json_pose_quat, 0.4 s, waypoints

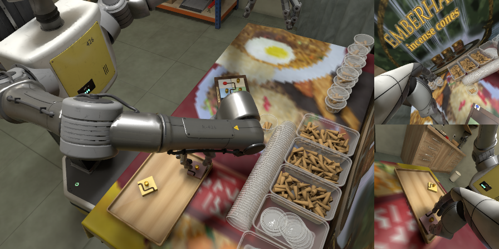R 561 -107 48, 0 0 -100, -90 -44 0, 28, tips 15 29 134, 25 73 136, 7 73 135, -11 43 71. L 625 231 324, 0 0 -100, -100 0 0, 104, tips 9 10 133, 25 -112 135, 7 -113 135, -11 -113 131. Camera 772 -470 754, -33 53 -78, 89 45 -8
{"right": {"position": [0.561, -0.107, 0.048], "rotation": [0.001, 0.848, -0.531, 0.000], "gripper": 0.028, "thumb": [0.015, 0.029, 0.134], "index": [0.025, 0.073, 0.136], "middle": [0.007, 0.073, 0.135], "ring": [-0.011, 0.043, 0.071]}, "left": {"position": [0.625, 0.231, 0.324], "rotation": [0.001, 0.707, -0.707, -0.001], "gripper": 0.104, "thumb": [0.009, 0.010, 0.133], "index": [0.025, -0.112, 0.135], "middle": [0.007, -0.113, 0.135], "ring": [-0.011, -0.113, 0.131]}}

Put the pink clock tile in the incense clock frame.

{"right": {"position": [0.560, -0.108, 0.034], "rotation": [0.001, 0.848, -0.529, 0.001]}, "left": {"rotation": [0.000, 0.707, -0.707, 0.000]}}
